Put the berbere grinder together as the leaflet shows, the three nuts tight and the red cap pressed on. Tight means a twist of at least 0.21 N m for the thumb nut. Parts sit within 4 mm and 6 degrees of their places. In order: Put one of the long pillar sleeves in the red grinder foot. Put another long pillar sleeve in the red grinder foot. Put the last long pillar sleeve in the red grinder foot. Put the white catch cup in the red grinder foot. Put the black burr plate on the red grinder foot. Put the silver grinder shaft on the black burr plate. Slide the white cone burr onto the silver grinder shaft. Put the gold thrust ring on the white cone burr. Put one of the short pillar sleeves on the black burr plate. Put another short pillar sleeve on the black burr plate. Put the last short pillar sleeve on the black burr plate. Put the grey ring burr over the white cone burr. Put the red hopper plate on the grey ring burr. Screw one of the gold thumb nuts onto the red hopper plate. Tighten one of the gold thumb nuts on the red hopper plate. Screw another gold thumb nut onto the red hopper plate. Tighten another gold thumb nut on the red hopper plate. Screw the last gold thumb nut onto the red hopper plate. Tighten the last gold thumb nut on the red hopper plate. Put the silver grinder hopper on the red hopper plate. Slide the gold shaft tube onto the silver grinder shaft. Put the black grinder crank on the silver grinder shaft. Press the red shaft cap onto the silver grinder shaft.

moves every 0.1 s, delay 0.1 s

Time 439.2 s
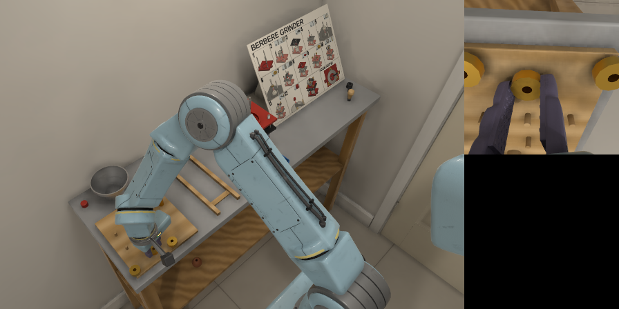C548 R448725362501600499448500415025e493605365

hold
R500491500
R501482502
R508477510500501500500
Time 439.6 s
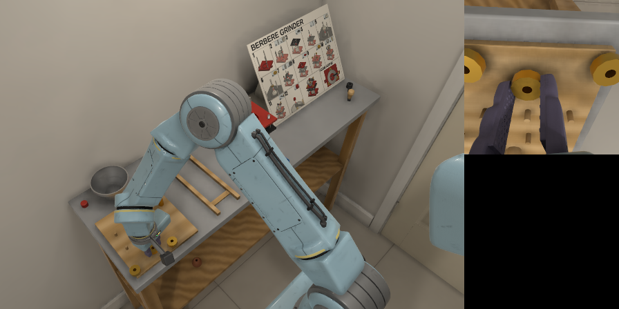C548 R448722362501600499448500415024e493605365

R515477520500502500500
R522477529500503500500
R526479535500503500500
R528481538500504500500e535489514
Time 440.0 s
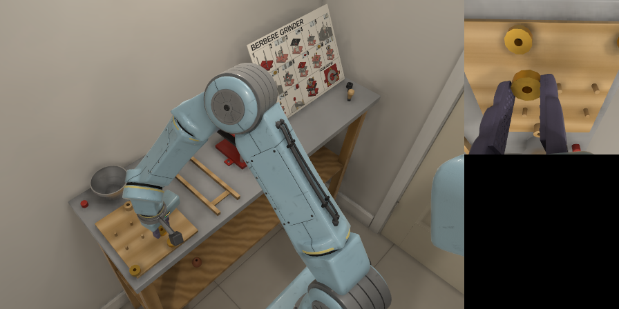C548 R455712372501600500445500417024e504598367

R528483537500504500500e533492513
R528484538500504500500e532492510
R528484537500504500500e529493508
R529484539500504500500e529494508
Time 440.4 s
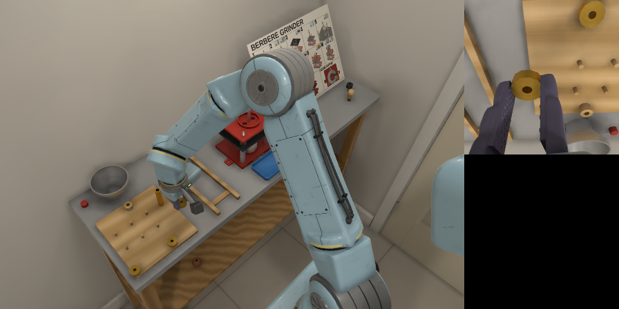C548 R467704388500600499440500420024e518594372

R528485538500504500500e527496507
R528485538500504499500e525498506
R529485538500504499500e524498506
R528486538500504500500
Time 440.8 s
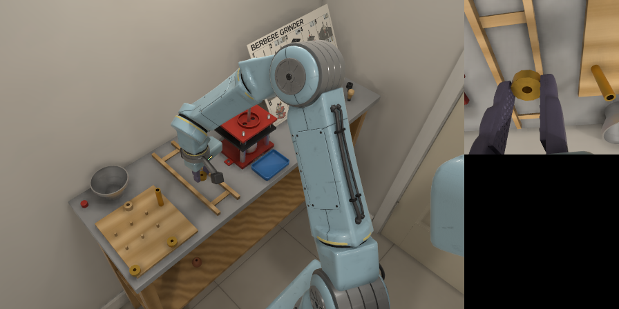C548 R480698405501600499435500424024e531592375

R528487538500504500500
R529488538500504500500
R529488539500504500500
R530488540500504500500
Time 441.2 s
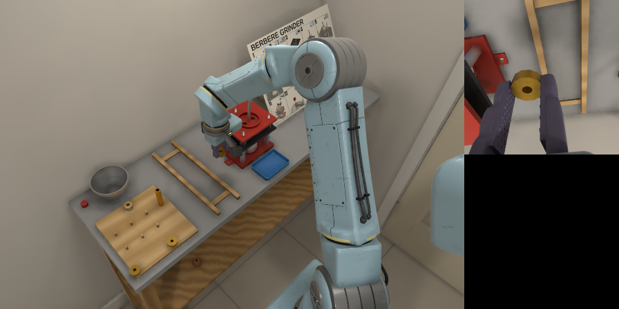C548 R492692422500600499431499428024e540592378

R528489538500504500500
R526492535501504500500
R522497529501503500500e512509511
R514503519
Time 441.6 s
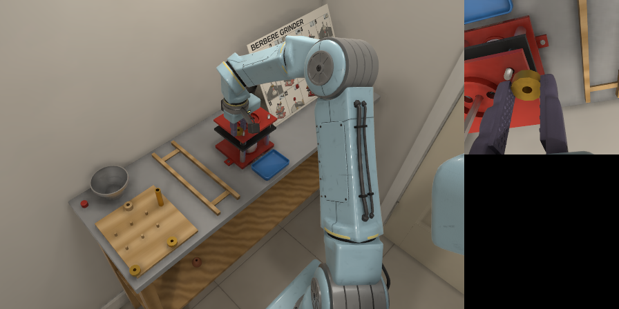C548 R504688438500600499427499432024e546594382

R507509509500501500500
R501507503
hold
R500500499
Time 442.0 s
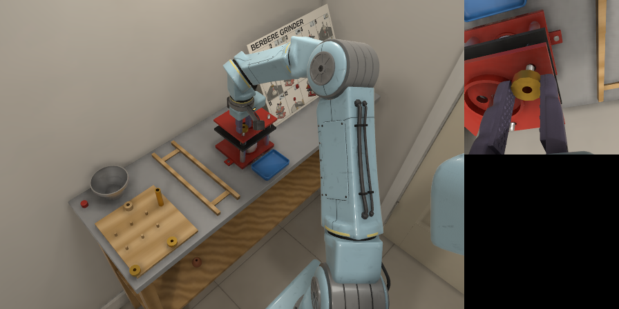C548 R507690442500600499426499433024e548597386

hold
R500500500
R500502500
R499503500
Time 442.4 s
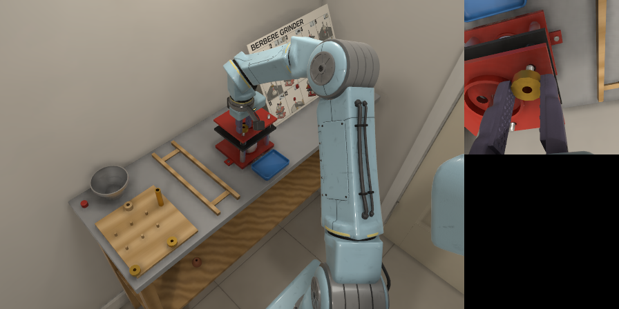C548 R507691442500600499426499433024e548597386

R499504500
R500503500
R500503500
R500503500
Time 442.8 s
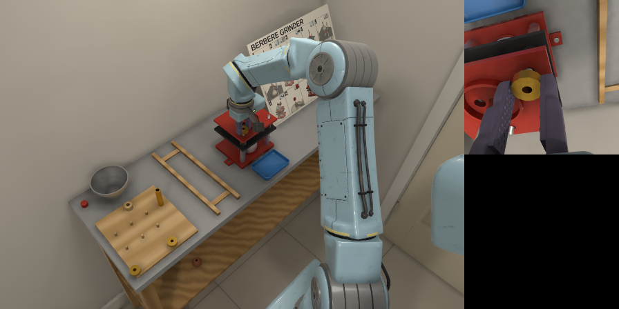C548 R506692442500600499426499433024e548598386

hold
hold
hold
R500503500
R500505500500502500500
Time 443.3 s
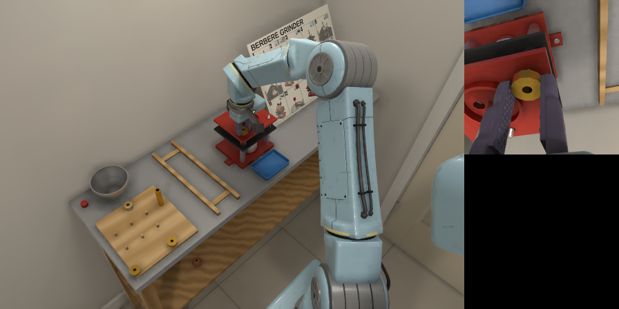C548 R506693442500600499426499433024e548598387

R499504501500514500500
R498501503500529500500
R498501504500543500500
R498501505500551500500
